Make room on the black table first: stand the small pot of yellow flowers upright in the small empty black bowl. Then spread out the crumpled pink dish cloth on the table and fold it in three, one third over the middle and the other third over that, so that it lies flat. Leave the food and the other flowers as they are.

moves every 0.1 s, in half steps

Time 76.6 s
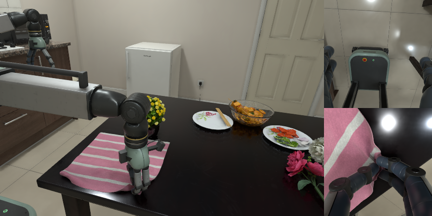C525 R486615362499600500550501414000t500493646i512505647m488507647e462553367 L342572529500600500596500472126t500575645i512426647m488426647e326517511

R487480522498528500500
R485474523498532498500
R485472523500534498500
R486474526500534500500
R488478526500534500500
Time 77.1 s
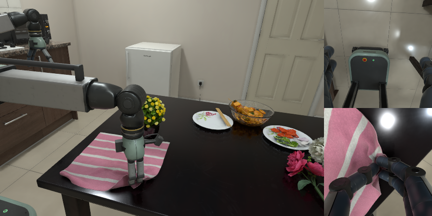C525 R484611366500600500530500404000t500493646i512505647m488507647e459549371 L342572529500600500596500472126t500575645i512426647m488426647e326517511

R490484531500534500500
R489488532500534500500
R489492534500534500500
R489494534500534500500
R491496535500532500500
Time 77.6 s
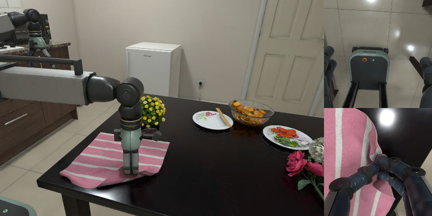C525 R482609373500600500505500400000t500493646i512505647m488507647e457548377 L342572529500600500596500472126t500575645i512426647m488426647e326517511

R491496535500532500500
R493496535500534500500
R493496533500534500500
R495496534500534500500
R497498532500534500500
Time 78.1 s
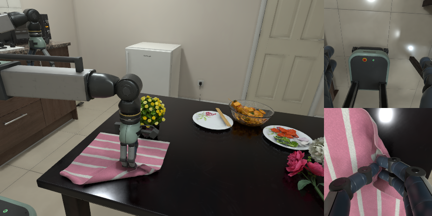C525 R480609380500600500480500402000t500493646i512505647m488507647e455547383 L342572529500600500596500472126t500575645i512426647m488426647e326517511

R502498531500534500500
R504498529500534500500
R506498528500534500500
R505498527500534500500
R505498526500534500500
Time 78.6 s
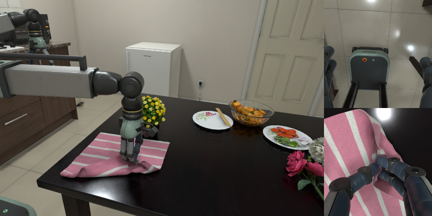C525 R481609386500600500456499410000t500493646i512505647m488507647e456548388 L342572529500600500596500472126t500575645i512426647m488426647e326517511

R505498526500534500500
R507498526500532500500
R509498526500532498500
R510498522500534498500
R510498520500534500500
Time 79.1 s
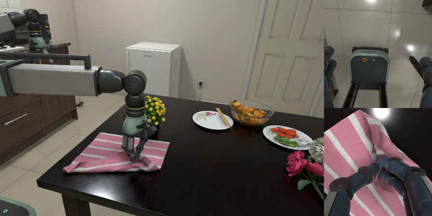C525 R483609391500600500436500423000t500493646i512505647m488507647e458548392 L342572529500600500596500472126t500575645i512426647m488426647e326517511

R511500517500534500500
R513500517500534500500
R513500515500534500500
R513498515500534500500
R513498515500532500500
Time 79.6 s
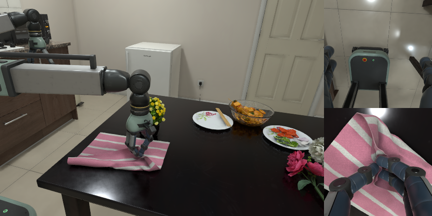C525 R486609395499600500419499442000t500493646i512505647m488507647e461548395 L342572529500600500596500472126t500575645i512426647m488426647e326517511

R513498515500530500500
R510500512500526500500
R506500509500520500500
R503498505500512498500
hold
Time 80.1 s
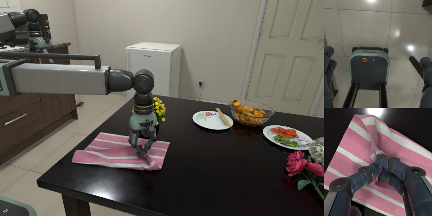C525 R488610397499600500410499457000t500493646i512505647m488507647e463548397 L342572529500600500596500472126t500575645i512426647m488426647e326517511

hold
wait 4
R500496500
hold
hold
hold
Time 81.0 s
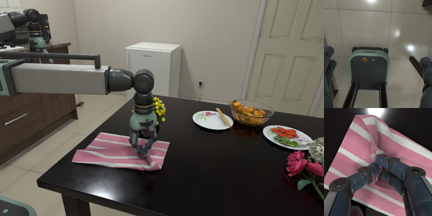C525 R489609397500600500409500458000t500493646i512505647m488507647e463548397 L342572529500600500596500472126t500575645i512426647m488426647e326517511

hold
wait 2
R511500494500504500500
R525504489500508500500
R532510482
R530512482
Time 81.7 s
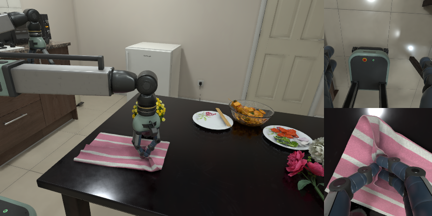C525 R492610395500600500408500461000t500493646i512505647m488507647e467549395 L342572529500600500596500472126t500575645i512426647m488426647e326517511

R519508488500502500500
hold
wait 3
Rt500511495
Rt500504497i500498498m500497498
Rt500491499i500510499m500508499
